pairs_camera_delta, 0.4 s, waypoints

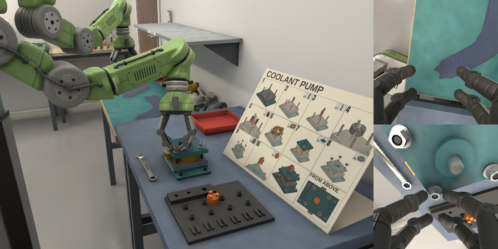R -28 61 875, -1 100 1, 100 1 -5, 19, tips 18 -18 147, 18 17 146, -18 11 146, -18 -12 145. L -276 -253 1445, 1 93 38, 86 -20 47, 55, tips 19 35 146, 18 -36 146, -18 -35 147, -18 35 146. Base. Camera 481, -1 -93 -38

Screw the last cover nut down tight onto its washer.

R: position x=+7 y=+0 z=+2 rotation rx=-0.4 ry=-26.6 rz=-11.3 grip=+1 thumb thumb_x=+0 thumb_y=-1 thumb_z=+0 index index_x=+0 index_y=+1 index_z=+0 middle middle_x=+0 middle_y=+7 middle_z=+0 ring ring_x=+0 ring_y=-5 ring_z=+1 | L: position x=+0 y=+0 z=+0 thumb thumb_x=+0 thumb_y=+0 thumb_z=+0 index index_x=+0 index_y=-1 index_z=+0 middle middle_x=+0 middle_y=+0 middle_z=+0 ring ring_x=+0 ring_y=+0 ring_z=+0 | base forward=+0 left=+0 turn_left=+0.0
